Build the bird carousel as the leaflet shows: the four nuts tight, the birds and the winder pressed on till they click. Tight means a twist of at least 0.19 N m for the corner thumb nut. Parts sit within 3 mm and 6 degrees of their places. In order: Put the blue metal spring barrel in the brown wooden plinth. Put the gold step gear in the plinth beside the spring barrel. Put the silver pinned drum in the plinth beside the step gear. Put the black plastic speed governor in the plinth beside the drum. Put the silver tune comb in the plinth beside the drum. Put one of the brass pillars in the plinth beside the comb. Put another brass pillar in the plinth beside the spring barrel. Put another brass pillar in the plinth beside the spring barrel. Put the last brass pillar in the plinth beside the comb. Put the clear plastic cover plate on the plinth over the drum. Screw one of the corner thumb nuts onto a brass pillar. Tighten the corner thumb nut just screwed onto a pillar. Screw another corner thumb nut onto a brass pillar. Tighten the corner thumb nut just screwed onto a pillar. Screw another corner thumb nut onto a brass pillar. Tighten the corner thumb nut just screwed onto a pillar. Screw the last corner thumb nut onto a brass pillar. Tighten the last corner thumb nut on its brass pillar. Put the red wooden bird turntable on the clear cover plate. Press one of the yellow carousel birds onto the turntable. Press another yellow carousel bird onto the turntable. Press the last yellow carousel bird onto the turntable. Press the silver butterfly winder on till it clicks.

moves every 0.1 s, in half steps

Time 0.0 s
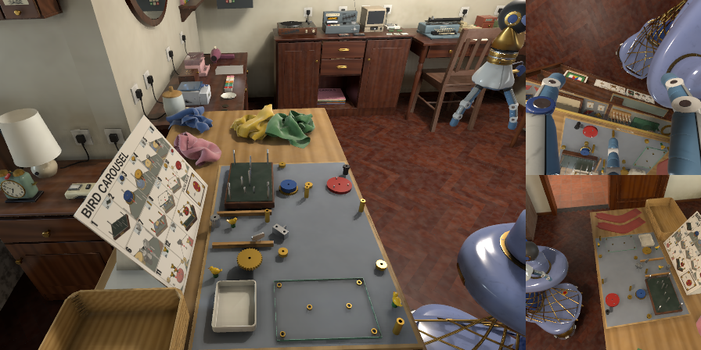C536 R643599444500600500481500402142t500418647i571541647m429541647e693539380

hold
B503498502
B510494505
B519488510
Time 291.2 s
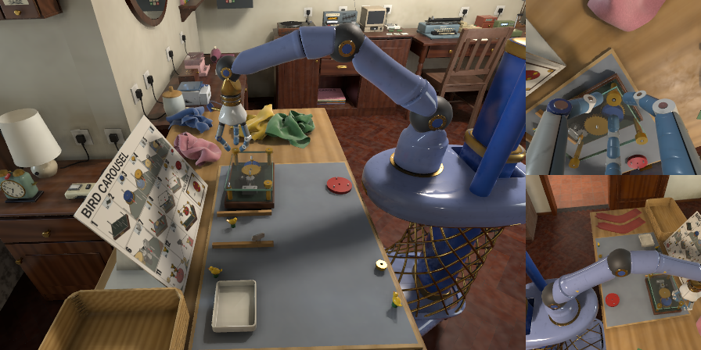C536 R471632473500600500588501547034t500475646i522512646m478513646e549552462

R520480474500448500500i501501500
R532490462502436500500
R541492453502432500500
R549492441500430498500
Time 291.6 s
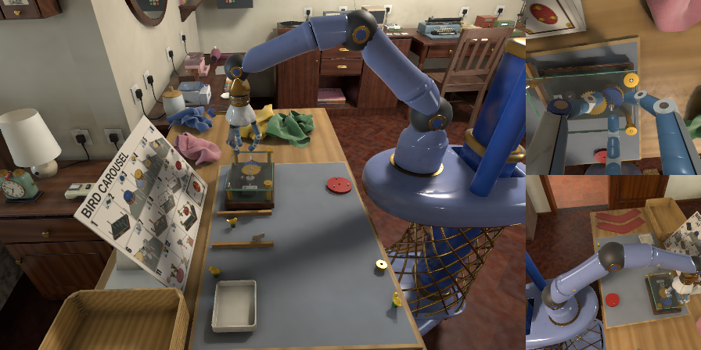C536 R478630464499600500556500583035t500475646i523513646m478513646e556545461

R556494434500430498500t500499500m499501500
R565496425500430498500
R572496418500430498500
R575496413500432498500
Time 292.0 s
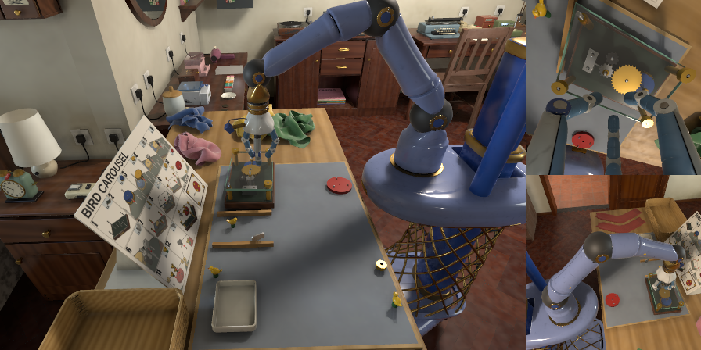C536 R493629448499600501506499600036t500474646i523513646m477514646e566536457

R579496410500432498500t500499500i501501500
R579500408498434498500
R574504407498438498500
R574504407500440498500
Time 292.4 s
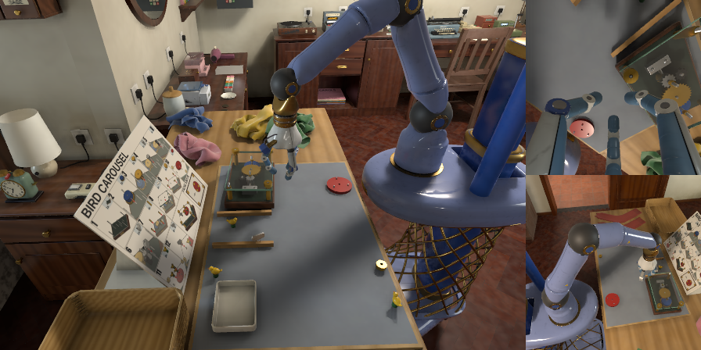C536 R509630427499600500457499590038t500473646i523514646m477514646e576529453

R576504407500440498500m499500500e528484487
R578504406500438498500
R577506411500438498500
R579508410500438498500
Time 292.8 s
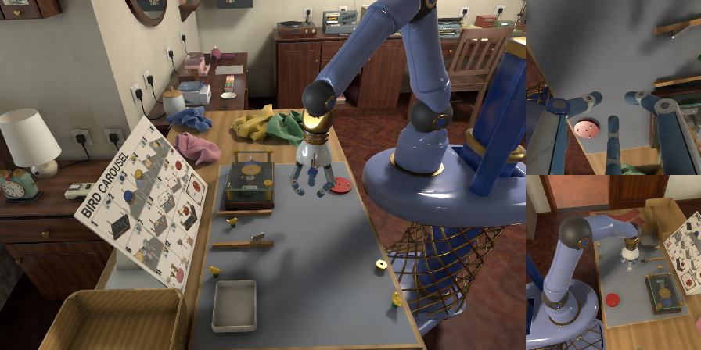C536 R526631407499600501421499561038t500473646i524514646m476514646e582526449

R579510410498438498500t500499500i501500500
R577510411498436498500
R577508411500432498500
R575512413500430498500
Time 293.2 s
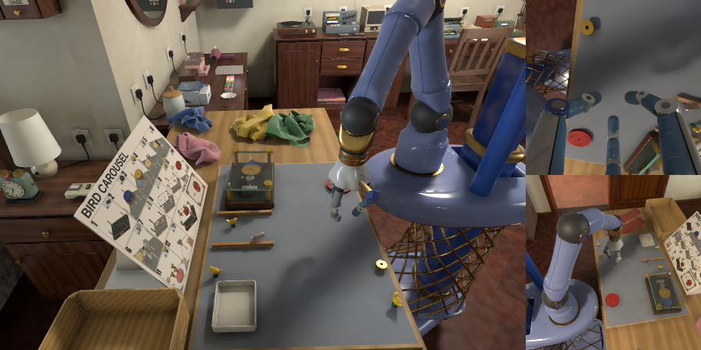C536 R543633387500600501401500515040t500472646i524514646m476514646e584526443

R570516420500430500500t500499500i501501500m499501500
R564518429498432500500
R556520434498432498500
R546524446500432498500e470522474
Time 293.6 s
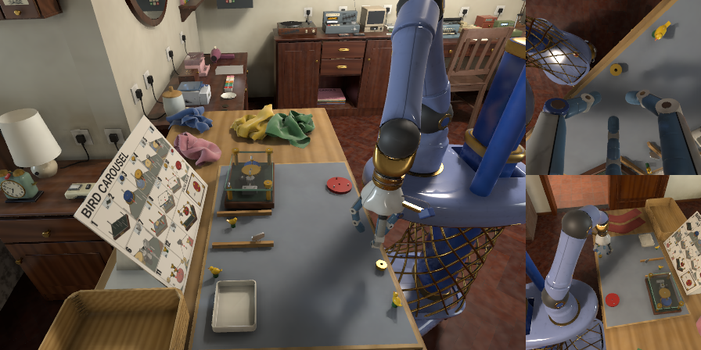C536 R557638372499600501407500463042t500471646i525514646m475514646e581529436

R537528456500438498500
R525532468498460498500
R515530479498484500500
R507518491
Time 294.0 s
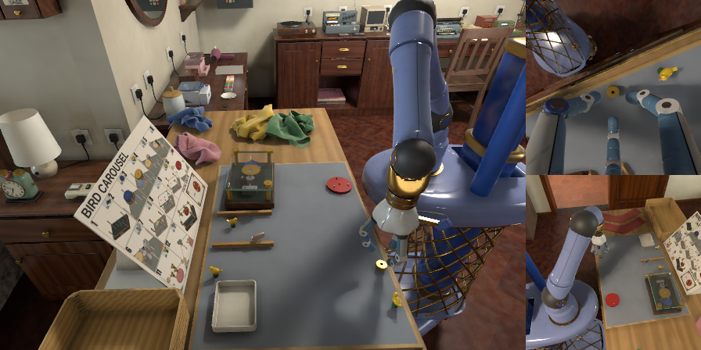C536 R562644366500600500419500441042t500471646i525515646m475515646e576534431

hold
hold
R500498500500500500500
hold
hold
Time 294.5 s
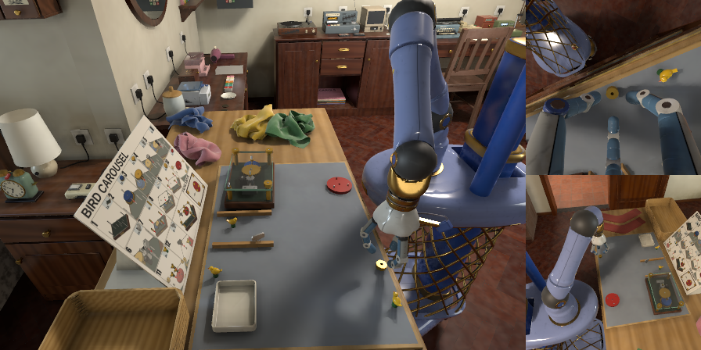C536 R562644365500600500419500441042t500471646i525515646m475515646e575534430

hold
hold
hold
R498500502
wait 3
R500514502
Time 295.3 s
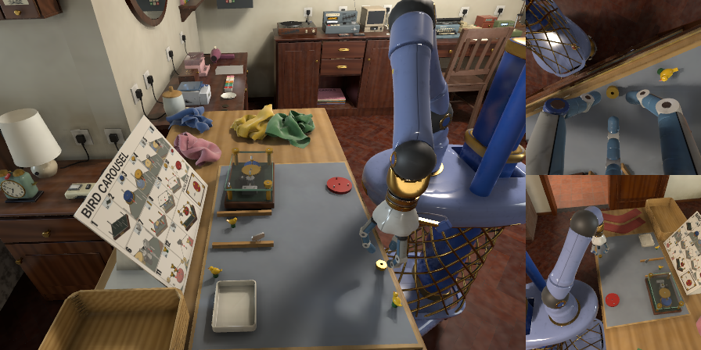C536 R562644366500600500419500441042t500471646i525515646m475515646e575534430

R498530502
R498540502
R498544502
R500536502
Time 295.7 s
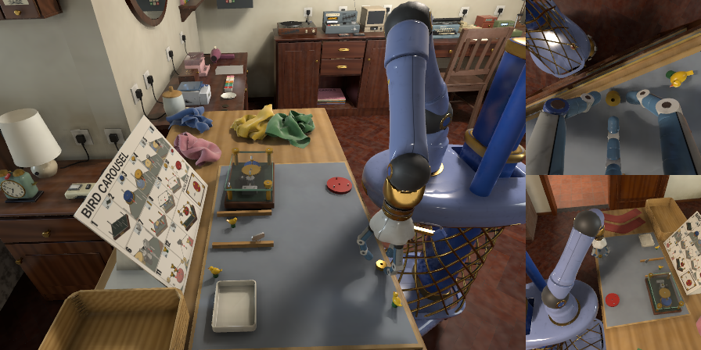C536 R561652366500600500419500441042t500471646i525515646m475515646e573537427

R500524502
hold
R500502500
hold
Rt500504500i496498500m503498500
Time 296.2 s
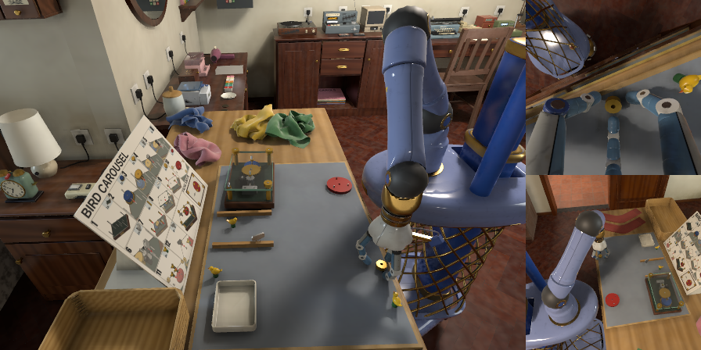C536 R561656366500600500419500441042t500471646i525515646m475515646e572538426

hold
Rt500504500m503498500
Rt500504500i497498500m503498500
Rt500504500i497498500m503498500
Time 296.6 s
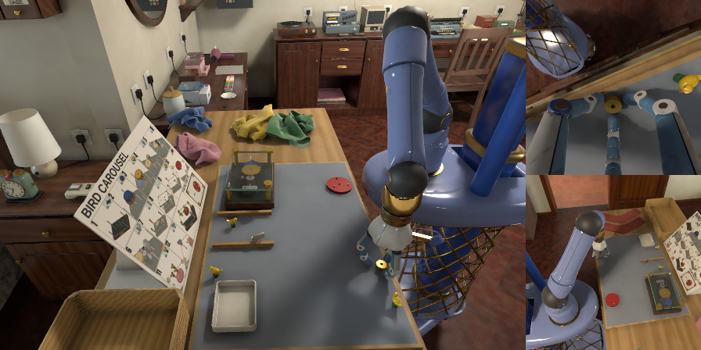C536 R561656366500600500419500441033t500476646i521512646m479513646e572538426

Rt500504500i497498500m503498500
Rt500504500i496498500m504498500
Rt500504500m504498500
Rt500504500i496498500m504498500
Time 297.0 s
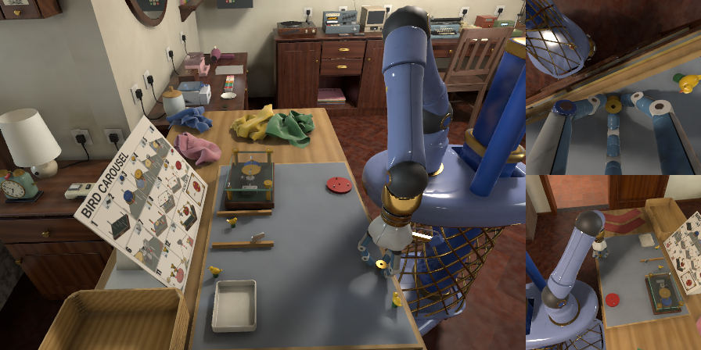C536 R561655366500600500419500441024t500481646i518510646m483510646e572538426

Rt500505500i496498500m504498500
Rt500499500i501500500m504498500
Rt500502499i497498499m502498499
Rt500507497i492495496m507495496
Rt500509496i489494495m508495495
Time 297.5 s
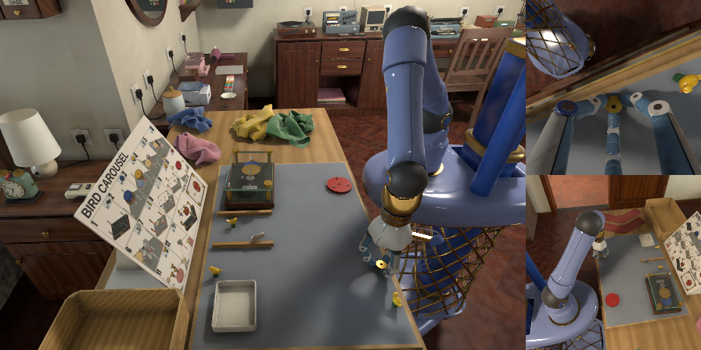C536 R561655366500600500419500441020t500482647i517510647m485509646e572538426

hold
R500492500
R500480500i492494496
R500470502i492493495
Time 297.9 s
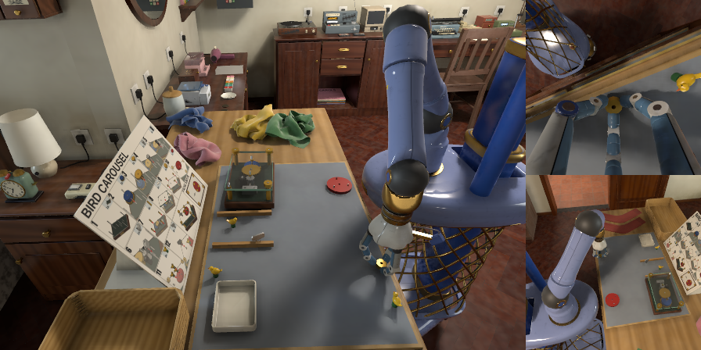C536 R561654366500600500419500441019t500483646i516510646m485509646e572537427

R502464500
R502470500
hold
R500496500
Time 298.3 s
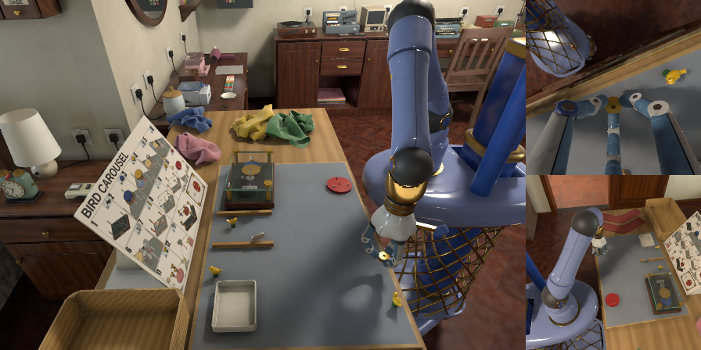C536 R562648366500600500419500441019t500483646i516509646m485509646e575535429

hold
hold
R497484505500490500500
R489466508500478500500
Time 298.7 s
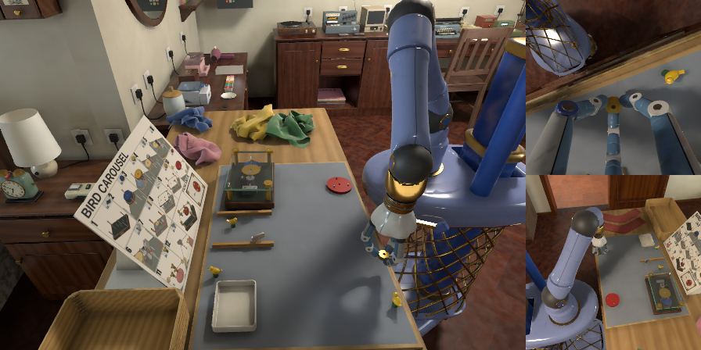C536 R561646367500600500422500437019t500483646i516509646m486509646e575535430

R473458519500458500500
R456458529500440500500e485494547
R442460540500432500500t500509496i490493495m509493495e478498554
R430464546502432500500t500510495i488492494m511493494
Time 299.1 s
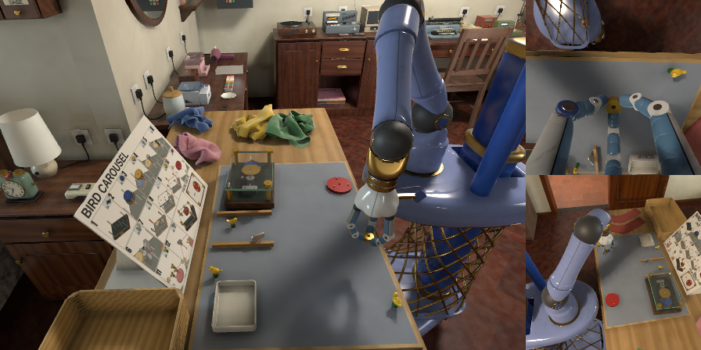C536 R551637374499600500457499410019t500483646i516509646m486509646e573533440

R421470551502432500500t500511495m511492494
R412474559500432500500
R403476564500434500500
R401480564502436500500i488491493
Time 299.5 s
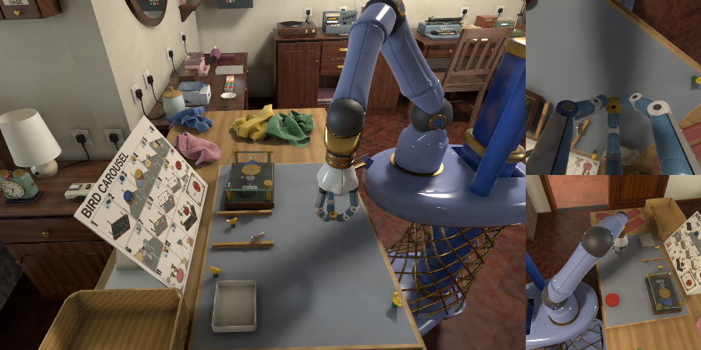C536 R531631387500600499507499400019t500483646i515509646m486508646e567535452

R401484562502438502500
R401486562500440502500
R403488562500440502500e459540545
R405492562502440502500
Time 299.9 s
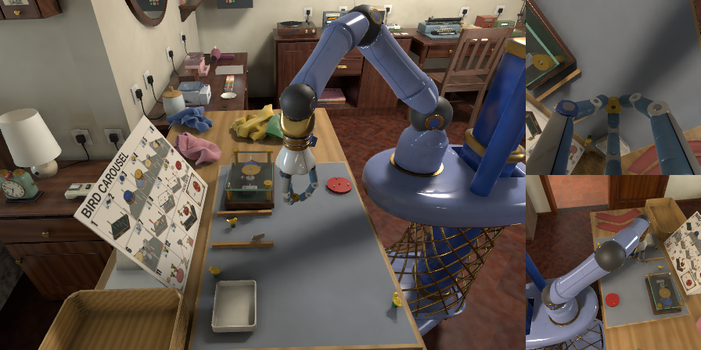C536 R509628400500600500550500414018t500483646i515509646m486508646e558542462

R403496564502440502500
R401498564500438502500
R403500564500436502500
R403502562502432502500
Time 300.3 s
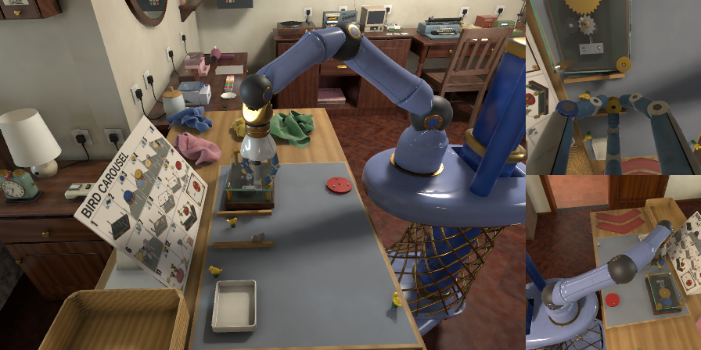C536 R488627415500600500585500447018t500483646i515509646m486508646e549553468

R412504557502430502500
R421508549500430502500
R432510541500432502500
R445512533501436504500i489491494
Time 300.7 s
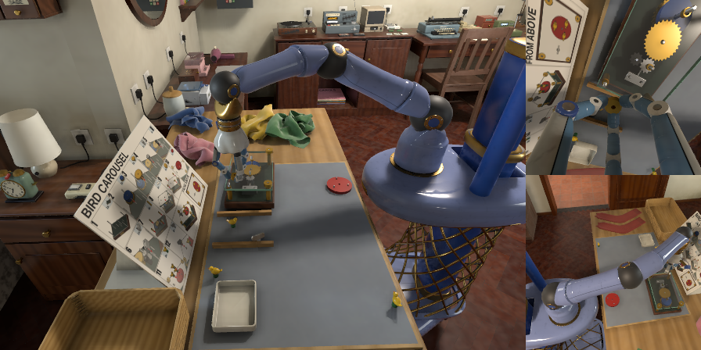C536 R472629426501600500600499495018t500483646i515509646m486508646e542565468

R465518520501460504500
R481520509502484502500
R492514501502494502500t500509496i491492495m509494495
R498506498500498502500t500508497i493493497m507495497
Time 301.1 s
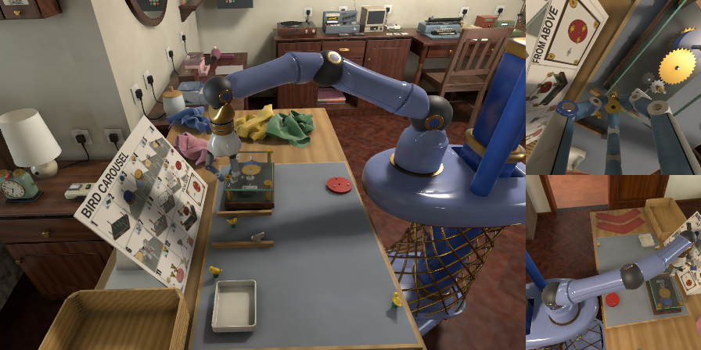C536 R468633428500600500600500509019t500483646i516509646m486509646e539570467

hold
Ri493494496
Rm506494496
hold
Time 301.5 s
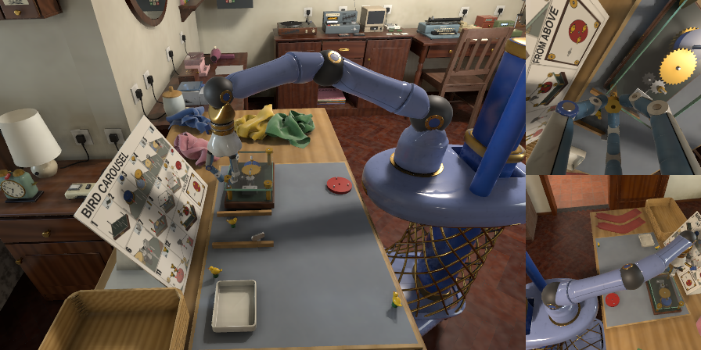C536 R468633428499600500600501508019t500482647i516509646m486508646e540570467

hold
R500498498
hold
R502504498
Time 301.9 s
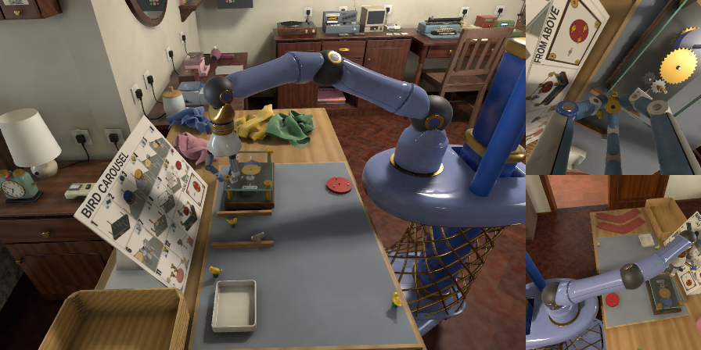C536 R468633428499600500600501508019t500482647i516509646m485508646e540570466

R502510498
R502514500
R502514500e495510507
hold
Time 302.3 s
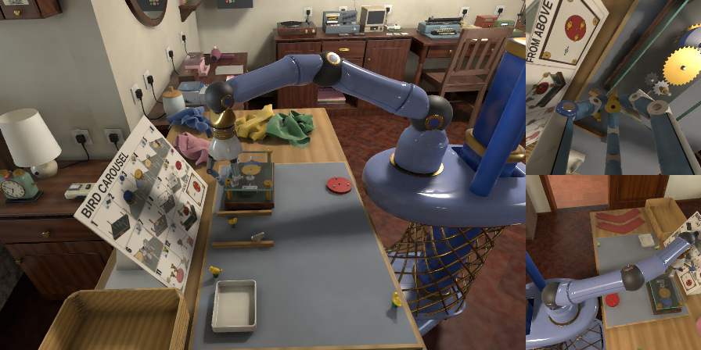C536 R468636428499600500600501508019t500482647i516509646m485508646e539571467

R500502500
hold
hold
R500502500
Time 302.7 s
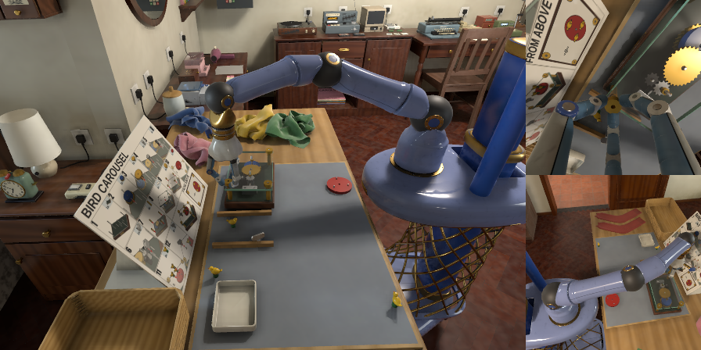C536 R468636428499600500600501508019t500482647i516509646m485508646e539571468

R500504500500508500500
R500504500500544500500
R500500500500582500500t500510496i492494496
R500500500500598500500
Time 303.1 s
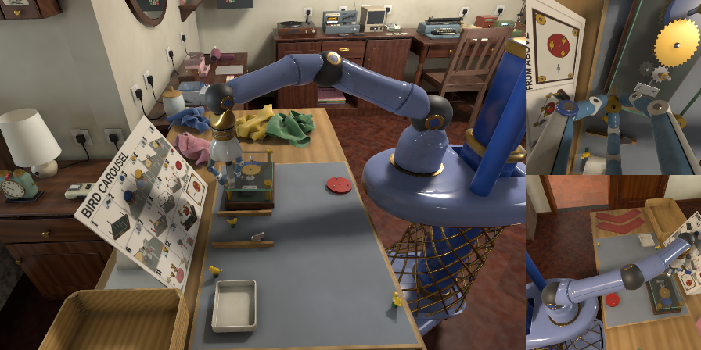C536 R468636428499600500594501467019t500482647i516508646m486508646e539570467

R500500498498602500500t500511495i490494495m507493496
R502500500498604498500t500512494i488493494m509492495e501496494
R502500500500606498500m509491495
R502500500500602500500
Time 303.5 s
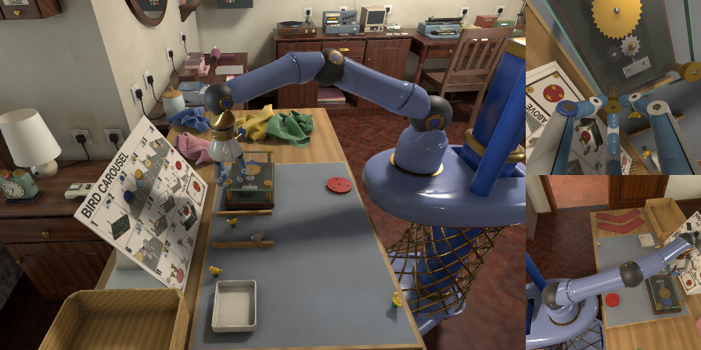C536 R468637427500600500543500410019t500482647i515509646m485508646e540568465

R502500500500602500500
R502500500500604500500m510492494
R500500498500604500500e501494492
R500500498498602500500
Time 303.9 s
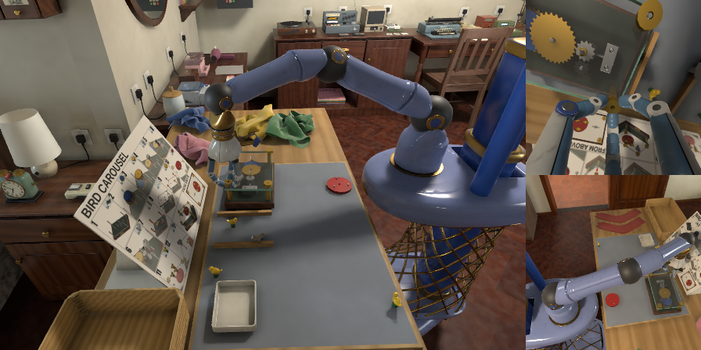C536 R467637428500600500467500406018t500482646i514509646m485508646e541566463

R500500500498602500500i491492495
R502498500500604500500
R502498500500604498500
R502500500498602500500
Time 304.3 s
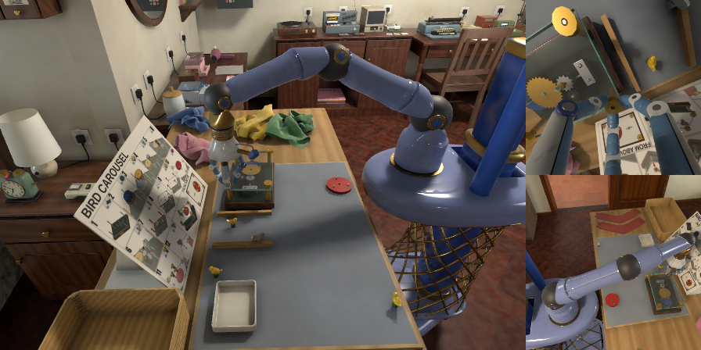C536 R467637428500600500410500457019t500483646i515509646m485508646e542564460

R500500500500604500500
R500500500500604500500e503496491
R500500500500604500500
R500500500500604500500
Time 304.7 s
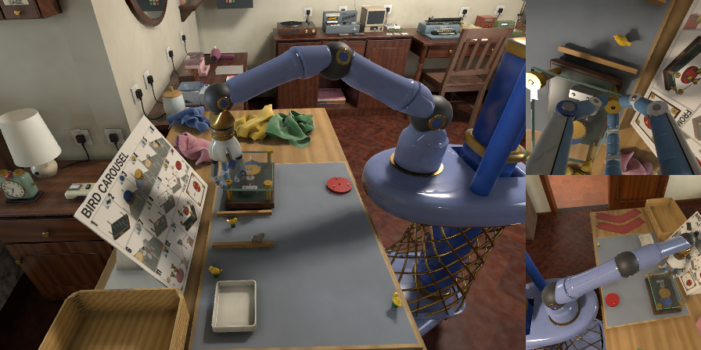C536 R467637428500600500405500532019t500483646i515509646m485508646e542562457

R500500498500604500500
R502500498500604502500
R502500500500604502500
R502500500500604500500
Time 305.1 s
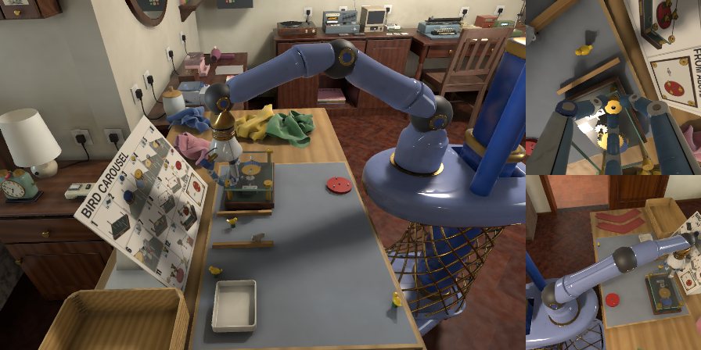C536 R468637428500600500456500590019t500483646i515509646m485508646e544560454

R502500498500604500500e503498491
R502500498500602500500
R500500500500604500500
R500500500500604500500
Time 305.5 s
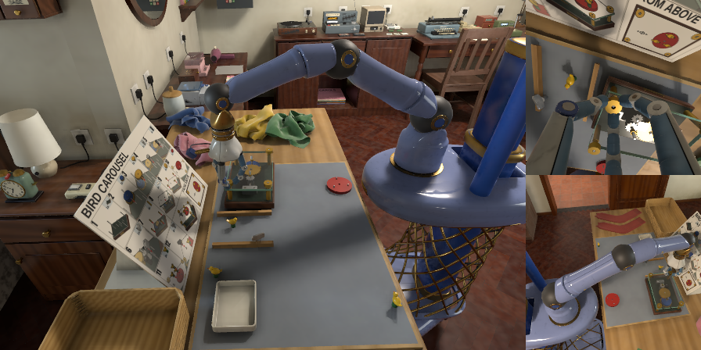C536 R468637428500600500533500594019t500483646i516509646m485509646e544560451

R502500500500598500500
R500500500500560500500
hold
Rt500510495i491493495m507492496
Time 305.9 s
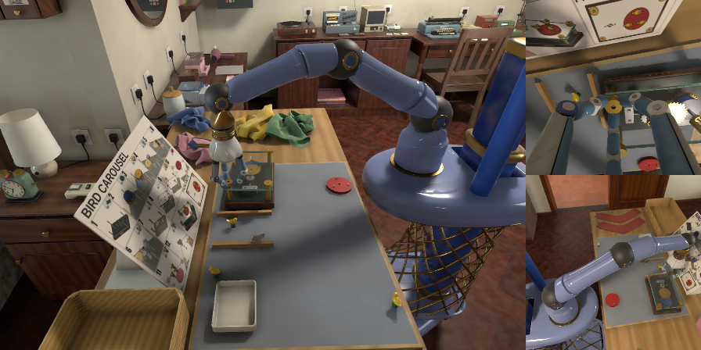C536 R468637428500600500564500577019t500483646i516509646m485509646e545559449

Rt500508496i493494496m505494497
Rt500506497i495496497m504495498
R500500500500498500500t500502499i498498499m502498499
R500500498500496500500t500499500i501500500m500500499
R500500498500490500500i501500500m499501500
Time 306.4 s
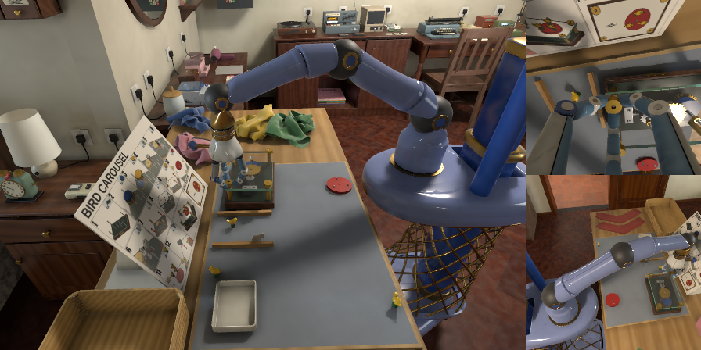C536 R468637428500600500562500578021t500481646i517510646m485509646e545559449

R500500500500480500500t500498500i501501500m498501500
R500500500500446500500t500498500i502501500m498501500
R500500500500412500500t500495500i504502500m496502500
R500500500500396500500i505502500m496502500
